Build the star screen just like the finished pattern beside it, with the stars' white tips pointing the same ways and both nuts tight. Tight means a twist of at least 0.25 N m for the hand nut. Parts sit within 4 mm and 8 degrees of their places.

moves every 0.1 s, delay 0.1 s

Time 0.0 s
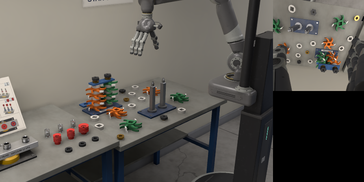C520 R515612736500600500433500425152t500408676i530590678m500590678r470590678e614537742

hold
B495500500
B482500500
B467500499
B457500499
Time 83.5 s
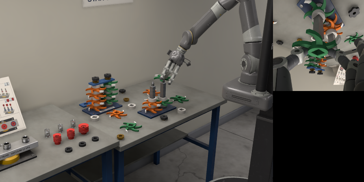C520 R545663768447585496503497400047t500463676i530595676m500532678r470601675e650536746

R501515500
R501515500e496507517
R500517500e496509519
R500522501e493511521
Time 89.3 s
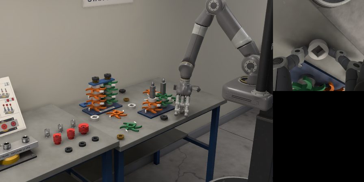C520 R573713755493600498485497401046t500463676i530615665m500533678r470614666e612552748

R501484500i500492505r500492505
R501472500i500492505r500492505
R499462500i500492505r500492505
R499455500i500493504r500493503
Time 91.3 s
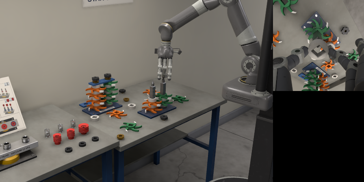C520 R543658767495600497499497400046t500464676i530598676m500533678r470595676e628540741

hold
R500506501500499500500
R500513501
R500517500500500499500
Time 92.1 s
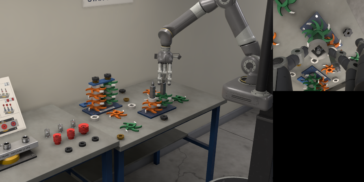C520 R543667768495600497500497400046t500464676i530598676m500533678r470595676e625543743

R500523500
R500529500
R501533500
R500529500
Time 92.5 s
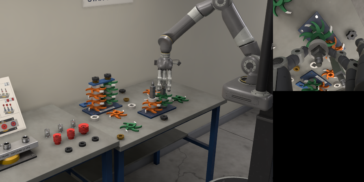C520 R543676768495600497500497400046t500464676i530598676m500533678r470595676e620546746

R500522500
R501513500
R501506500
R500502500
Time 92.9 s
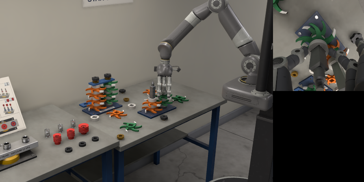C520 R543687768495600497500497400046t500464676i530598676m500533678r470595676e616550749

hold
hold
hold
R501500500t500506499m500491498
Rt500499500m500499500
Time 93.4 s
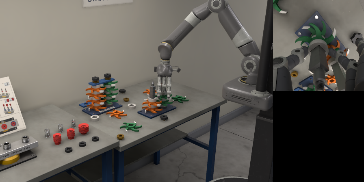C520 R543687768495600497500497400046t500464676i530598676m500533678r470595676e615550749

Rt500498500m500501500
R500498500t500497500m500503500
R500494500t500497500m500504500
R500487501t500494500i500508496m500507500r500508496
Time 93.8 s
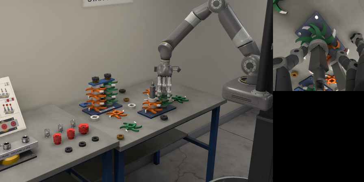C520 R543687768495600497500497400051t500461676i530598676m500536678r470595676e616550749

R499476501t500496500i500516491r500519490
R498465502500501500500i500516490m500504500r500520489
R493458507500503500500i500512492r500519488
R486458513500506500500t500499500i500506495r500512490
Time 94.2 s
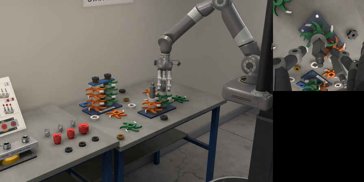C520 R543674769495600497499497400061t500457676i530612667m500541678r470613666e620546746

R478470524499511499500i500507494r500509493
R472484533499515499500i500505496
R473498539500517500500i500506495r500503497
R478506540500517501500r500501499
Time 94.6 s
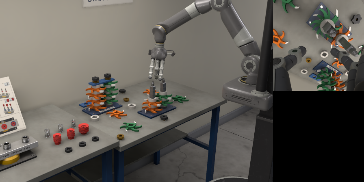C520 R533663780495600497481496402062t500457676i530614666m500542678r470624658e619547748

R483511539501517501500
R486515540501518501500i500505496
R490518539501518501500e482522513
R493520538501518501500i500505496e483522512
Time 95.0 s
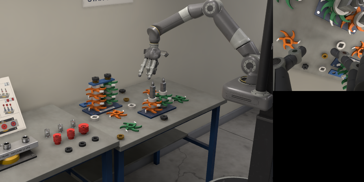C520 R525668797494600499455496411062t500457676i530617664m500542678r470625657e610557755

R495521537501518501500i500505496
R496521537501517501500i500505495
R498523537501517501500
R499524536501518501500i500504496
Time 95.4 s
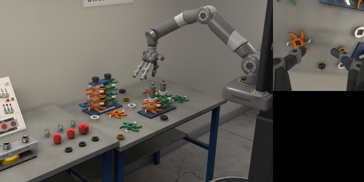C520 R523677814494600501433497426062t500457676i530621660m500542678r470625657e603567761

R501525534501518501500
R503526533501518501500
R505528530501517501500
R507529527501517501500
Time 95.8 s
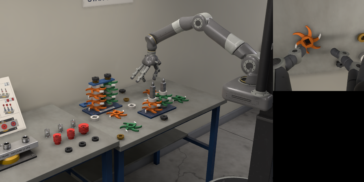C520 R524688828494600503415497447062t500457676i530621660m500542678r470625657e599579768

R507527521501516501500i500505496
R508523516501513500500
R508518509501509500500
R506513505501506501500i500501499
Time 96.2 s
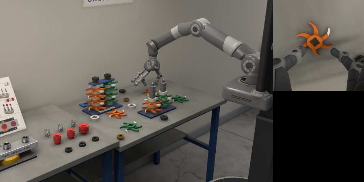C520 R527699837495600505406497467062t500457676i530625657m500542678r470625657e596588773

R504506502
hold
R500500500500500500500
hold
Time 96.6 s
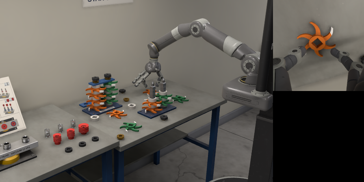C520 R528702838494600506405496470062t500457676i530625656m500542678r470625657e597588773

R500500500
R500501499
R500508499
R500517500
R501521501
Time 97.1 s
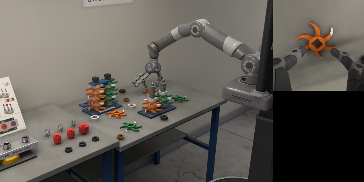C520 R528702837494600506405496471062t500457676i530625656m500542678r470625657e596589773

R501520500t500504500m500496500
R500515500t500505500m500495500
R500510500m500495500
R500505500t500505500m500495500
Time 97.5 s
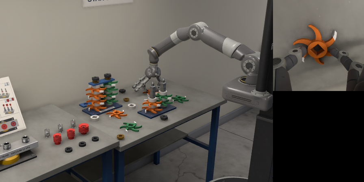C520 R528712838495600506405497470057t500459676i530625656m500539678r470625657e595594775

Rt500499500m500495500
R500501500t500499500m500495500
Rm500495500
Rt500503499i500499501m500497499
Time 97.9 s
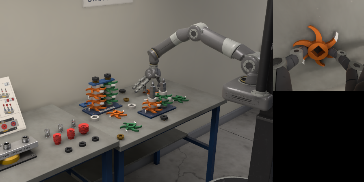C520 R528713838494600506405496470051t500460676i530625656m500534678r470625657e595595775

Rt500507499i500496503m500493498r500495504
Rt500511498i500493506m500488496r500493506
R500500500i500493506m500487497r500493506
Ri500492506r500492506
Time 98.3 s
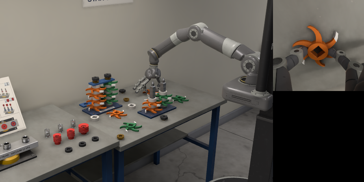C520 R528713838494600506405496471048t500462676i530620661m500533678r470620661e595595775

Rt500509498i500492506m500487497r500492506
R500499500i500492506r500492506
R500494500i500492505r500492505
R500487500i500492505r500492505
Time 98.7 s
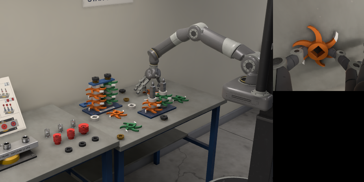C520 R528713838495600506405497470047t500462675i530612667m500532678r470611668e595595775

R500474498i500492505r500492505
R500464495i500492505r500492505
R499457487500501500500i500493504r500493504
R499457477499502499500
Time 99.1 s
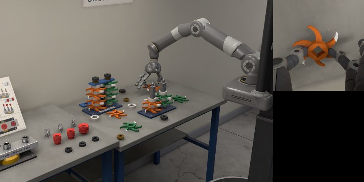C520 R528703837494600506405496470047t500462675i530603673m500532678r470603673e597588773

R499461467499503499500
R499466460500503499500
R499470456500503499500i500498500r500498500
R499473454500503499500
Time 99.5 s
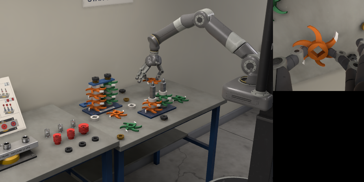C520 R528684821495600506403496475047t500462675i530599675m500532678r470598675e600572763

R498475454499504499500i500498501r500498501
R498475454499504499500i500498501r500498501e506476468
R499475454500504499500
R499475453500504499500
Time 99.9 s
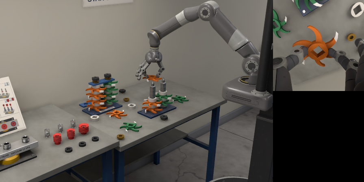C520 R527673801495600507402497480047t500462675i530596676m500532678r470596676e603560749

R499475454499504500500
R498476454499504500500
R498477453499504499500
R498479452499505499500
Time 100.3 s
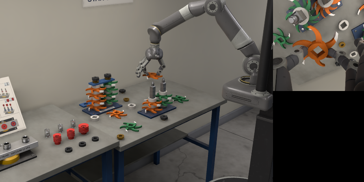C520 R527662780495600507401496487047t500462675i530595676m500532678r470595676e609550737

R498481451500505499500
R499484452500505499500
R499491456500505499500
R499499464499505499500
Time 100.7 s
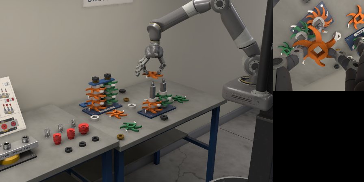C520 R526654759496600507400497494047t500462675i530595676m500532678r470595676e614545726

R499507478499504500500
R500511490500503500500
R501508496
hold
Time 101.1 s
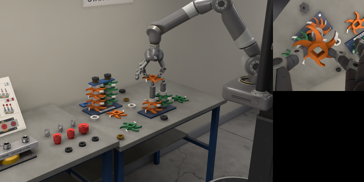C520 R526658751497600508400497500047t500462675i530595676m500532678r470595676e614545722

R500499501499500500500
R500499501
hold
R500501500
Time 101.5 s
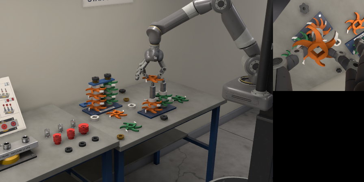C520 R526658751497600507400497500047t500462675i530595676m500532678r470595676e613545723

R500506500
R500512500
R500516500
R500517500
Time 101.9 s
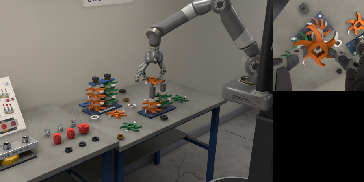C520 R526661751498600507400498500047t500462675i530595676m500532678r470595676e612546723

R501516500
R500515500500500501500
R500517500
R501522500
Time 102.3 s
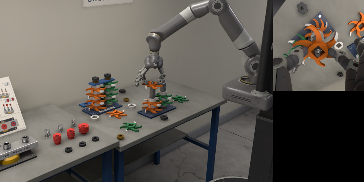C520 R526669751497600507400497500047t500462675i530595676m500532678r470595676e609547723

R500530500
R500534500
R500530501
R500522501
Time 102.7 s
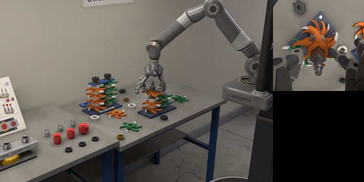C520 R526682751497600507400497500047t500462675i530595676m500532678r470595676e604552724

R501512500
R501506500
hold
R500500500
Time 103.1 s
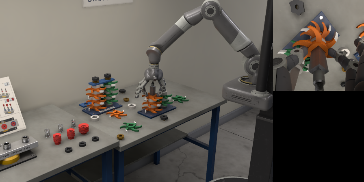C520 R526687751497600507400497500047t500462675i530595676m500532678r470595676e601554725

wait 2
R500500500t500505500m500494499
Rt500500501m500499500
Rt500498500m500501500
R500498500t500497500m500503500
R500495500t500496500m500504500
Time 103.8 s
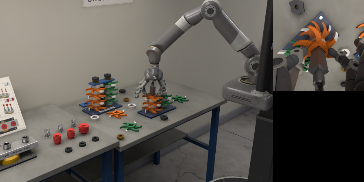C520 R526687751497600507400497500049t500461676i530595676m500534678r470595676e601554725

R500490500t500496500m500504500
R500481500t500498500i500510495m500505500r500510495
R500472500i500518490r500519490
R500464500i500520488r500520488
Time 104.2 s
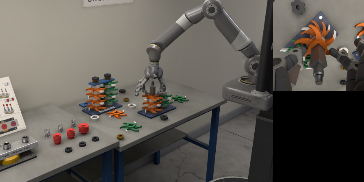C520 R526682751497600507400497500057t500457676i530596676m500538678r470596676e603552725

R501459500i500516489r500516489
R501457500i500513490
R500458500i500510492r500507494e515490494
R499463501
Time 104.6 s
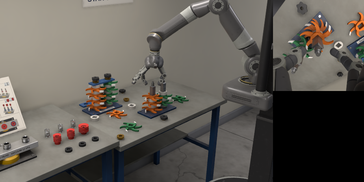C520 R526665751496600507400496500059t500457676i530618662m500540678r470614666e611546724

R500469500r500506495
R500477500
R500486500
R500494500r500506495
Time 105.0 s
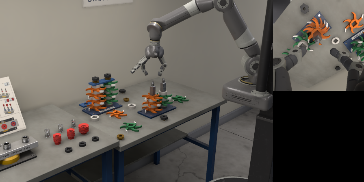C520 R526651751496600507400496500060t500457676i530624657m500540678r470615665e616543722

hold
hold
R500500500r500505496
R500499500r500505496
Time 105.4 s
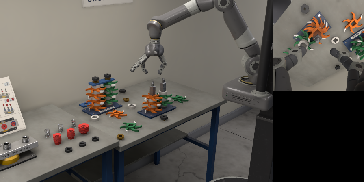C520 R526649751497600507400497500060t500457676i530624657m500540678r470618662e617543722

R500495500r500505496e499495499
R500488500r500504496e499487499
R500480500e500481500
R501475500r500503497e501479500
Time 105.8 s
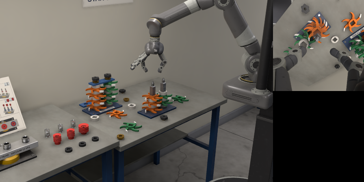C520 R526646751497600507400497500060t500457676i530624657m500540678r470622659e617540722

R501474500e502479500
R500479500e500480500
R499481500e499480500
R500480500e499480500
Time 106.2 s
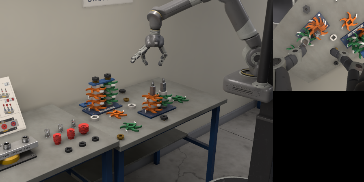C520 R526635751497600507400497500060t500457676i530624657m500540678r470622659e617531722

R500482500e499481500
R501489500e498484500
R500497500
R500501500
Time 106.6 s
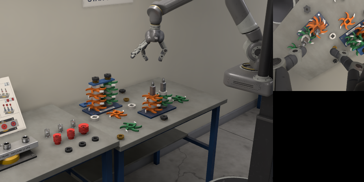C520 R526629751497600507400497500060t500457676i530624657m500540678r470622659e617523722

hold
hold
hold
B501500503
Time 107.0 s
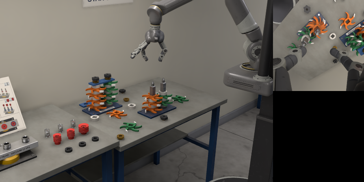C520 R526629751497600507400497500060t500457676i530624657m500540678r470622659e616523722

B504500513
B509500528
R499500499 B514501542
B518501553
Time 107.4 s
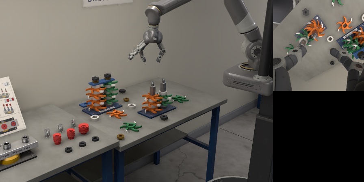C520 R522629744496600506400497494060t500457676i530624657m500540678r470622659e614523721

R499500498 B520501561
B522501568
B523502572
B524502572
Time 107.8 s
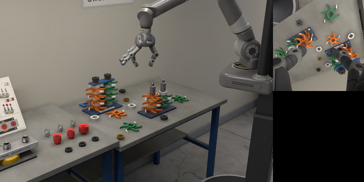C520 R510629718495600506403497475060t500457676i530624657m500540678r470622659e606523714

B523501567
B520501560
B517501553
B514501543
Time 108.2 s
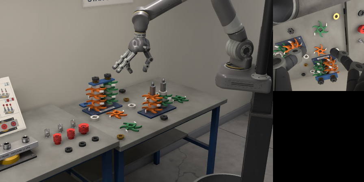C520 R503629690494600505410497457060t500457676i530624657m500540678r470622659e598523705

B510501529
R500500502 B505500513
R501499503 B507500498
B518500485
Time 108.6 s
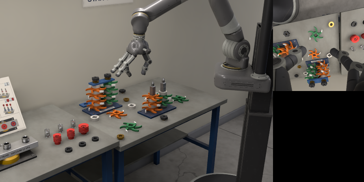C520 R502629680494600505413497450060t500457676i530624657m500540678r470622659e595523701

B534499473
R495503503 B546499463
B550498461
B547499463
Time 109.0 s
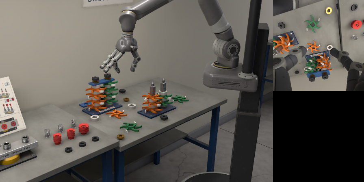C520 R483630698494600505410497458060t500457676i530624657m500540678r470622659e581523708

B538499471
B523500481
R502499498
hold
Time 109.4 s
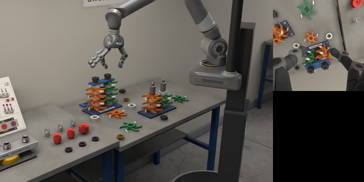C520 R468630715495600505406497465060t500457676i530624657m500540678r470622659e564523719

hold
hold
hold
hold
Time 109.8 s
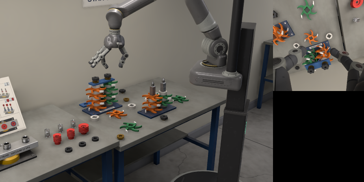C520 R469629714495600505406497465060t500457676i530624657m500540678r470622659e564523719

hold
hold
hold
hold
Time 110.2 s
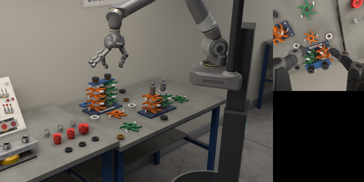C520 R469629714495600505407497465060t500457676i530624657m500540678r470622659e564523719

R496508501501503500500
R491518503502506501500
R485529504503508501500
R481536505503510501500
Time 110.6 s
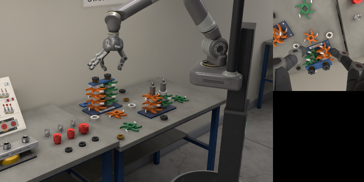C520 R467635714494600507405497470060t500457676i530624657m500540678r470622659e562524718

R478541506503512501500
R478543507504513501500t500497500m500503500
R478543507505514502500
R477543507505514502500m500503500
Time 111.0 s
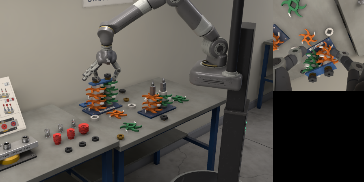C520 R457653717496599514401498489061t500457676i530624657m500541678r470622659e548535713

R477543507504513501500
R477544507504514501500
R478544507505514501500
R479544506505514501500
